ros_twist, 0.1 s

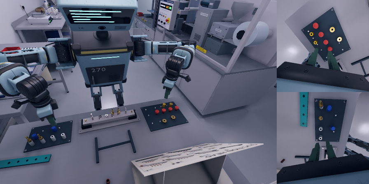R 460 -294 135, 0 1 -100, -97 -26 0, 22. L 433 319 152, 0 0 -100, 71 -70 0, 32. Base. Camera 947 -57 657, -73 27 -63, 30 95 6

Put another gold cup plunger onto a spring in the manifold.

right_twist: {linear: {x: 0.031, y: -0.200, z: -0.065}, angular: {x: 0.00, y: 0.00, z: 0.00}}
right_gripper: {position: 0.022}
left_twist: {linear: {x: 0.000, y: 0.000, z: 0.000}, angular: {x: 0.00, y: 0.00, z: 0.00}}
left_gripper: {position: 0.032}
cmd_vel: {linear: {x: 0.000, y: 0.000}, angular: {z: 0.00}}
